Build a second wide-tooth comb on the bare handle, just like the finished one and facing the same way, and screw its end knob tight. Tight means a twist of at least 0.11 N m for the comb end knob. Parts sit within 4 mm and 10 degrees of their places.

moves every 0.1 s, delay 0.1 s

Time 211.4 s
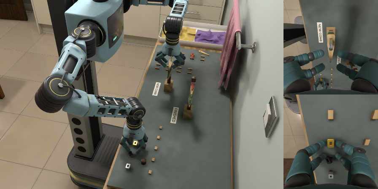C541 R499735437500600500597500477023t519480631i519519631m481519631r481481631e438641413 L541694524500600500597500476026t519521609i519479609m481479609r481521609e553641599

R500500501t500505500i500496500m500495500r500504500
Rt500505500i500496500m500495500r500504500
Ri500496500r500504500
Rt500504499i500496499m500496499r500503499
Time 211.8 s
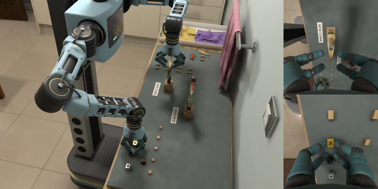C541 R499735437499600500597501477014t519485632i519515631m481513631r481486631e438641413 L540694524500600500597500476026t519521609i519479609m481479609r481522609e553641599

Rt500508496i500489495m500490496r500510496
Rt500513494i500482491m500484492r500516492
Ri500481491
Rt500513494i500481491m500489494r500512494
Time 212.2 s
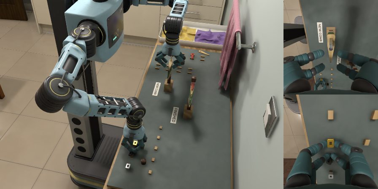C541 R499735437499600500597500477011t518487631i519513631m481505628r481493628e438641413 L541694524500600500597500476026t519521609i519479609m481479609r481522609e553641599

Rt500513495
L499499501
R499497500 L500494501e500494498
R499495501 L500489501
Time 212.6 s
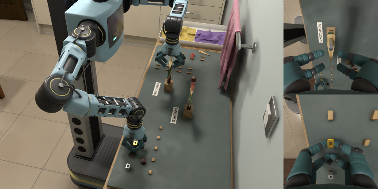C541 R499735437500600500597500477010t518487631i519513630m481505628r481493628e438641413 L540694524500600500597500476026t519521609i519479609m481479609r481522609e553641599

R499492501 L500481500
R499490501 L499477501
R499487501 L499474500
R498487501 L499476501
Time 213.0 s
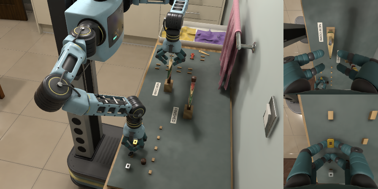C541 R499733437500600500597500477010t518487631i519513630m481505628r481493628e437640414 L541689524500600500597500476026t519521609i519479609m481479609r481522609e553638599

R498490502 L499483501
R499495501 L499492501
hold
hold
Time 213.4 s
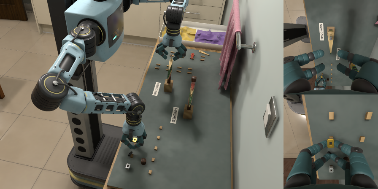C541 R499730437500600500597500477010t518487631i519513630m481505628r481493628e435639414 L540683524500600500597500476026t519521609i519479609m481479609r481522609e553635599

hold
R500498501 L500499502
R505492503 L501493506
R512485506 L504487512500499500500
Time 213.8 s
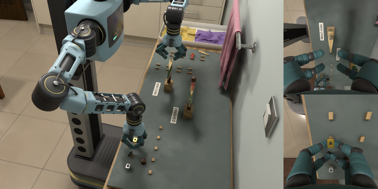C541 R499730437500600500597500477010t518487631i519513630m481505628r481493628e435639414 L541683524500600500597500476026t519521609i519479609m481479609r481522609e553635599

R519478510 L510486525500496500500
R525474514 L516489539500493500500
R529472522 L519494548500490500500
R531473530 L520497552500489500500
